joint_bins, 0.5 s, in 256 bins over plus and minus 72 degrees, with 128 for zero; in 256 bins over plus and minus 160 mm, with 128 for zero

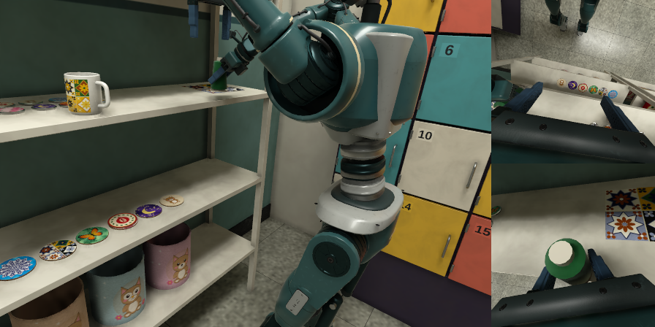R joints 128 31 -125 112 68 -47 79, 550 -84 1167, 70 19 -69, 26 -97 0, 55. L joints 140 27 -109 91 -46 97 -121, 403 109 1311, 0 0 -100, 0 100 0, 110. Torso joints 478. Camera -219 771 1302, 54 -76 -36, -79 -60 7

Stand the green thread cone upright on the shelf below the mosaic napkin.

132 140 125 159 110 118 149 105 128 128 128 128 128 128 128 255 129
